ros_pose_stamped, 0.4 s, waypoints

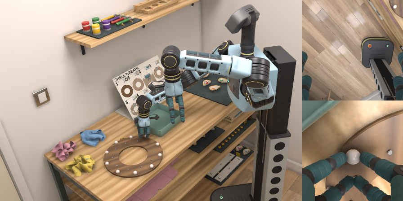R 597 -139 46, 14 2 -99, -18 98 -1, 15, tips 18 -15 131, 19 16 131, -19 8 131, -19 -5 131. L 452 358 524, 0 0 -100, 0 -100 0, 112, tips 19 66 131, 19 -66 131, -19 -66 131, -19 66 131. Base. Camera 564 1429 1242, -2 -85 -53, -99 9 -10
right_pose: {position: {x: 0.5973, y: -0.1389, z: 0.0457}, orientation: {x: -0.089, y: 0.994, z: 0.002, w: 0.070}}
right_gripper: {position: 0.0152}
right_thumb: {thumb_x: 0.0184, thumb_y: -0.0150, thumb_z: 0.1312}
right_index: {index_x: 0.0186, index_y: 0.0164, index_z: 0.1311}
right_middle: {middle_x: -0.0186, middle_y: 0.0082, middle_z: 0.1309}
right_ring: {ring_x: -0.0186, ring_y: -0.0051, ring_z: 0.1312}
left_pose: {position: {x: 0.4518, y: 0.3576, z: 0.5242}, orientation: {x: 1.000, y: 0.000, z: -0.001, w: 0.001}}
left_gripper: {position: 0.1117}
left_thumb: {thumb_x: 0.0186, thumb_y: 0.0661, thumb_z: 0.1310}
left_index: {index_x: 0.0186, index_y: -0.0661, index_z: 0.1310}
left_middle: {middle_x: -0.0186, middle_y: -0.0661, middle_z: 0.1310}
left_ring: {ring_x: -0.0186, ring_y: 0.0661, ring_z: 0.1310}
base: {forward: 0.0000, left: 0.0000, turn_left: 0.000}

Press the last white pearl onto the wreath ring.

right_pose: {position: {x: 0.5963, y: -0.1386, z: 0.0334}, orientation: {x: -0.090, y: 0.993, z: 0.002, w: 0.071}}
right_gripper: {position: 0.0004}
right_thumb: {thumb_x: 0.0184, thumb_y: -0.0128, thumb_z: 0.1300}
right_index: {index_x: 0.0186, index_y: 0.0131, index_z: 0.1302}
right_middle: {middle_x: -0.0186, middle_y: 0.0048, middle_z: 0.1297}
right_ring: {ring_x: -0.0186, ring_y: -0.0019, ring_z: 0.1299}
left_pose: {position: {x: 0.4518, y: 0.3575, z: 0.5242}, orientation: {x: 1.000, y: 0.000, z: -0.001, w: 0.001}}
base: {forward: -0.0001, left: -0.0001, turn_left: 0.000}
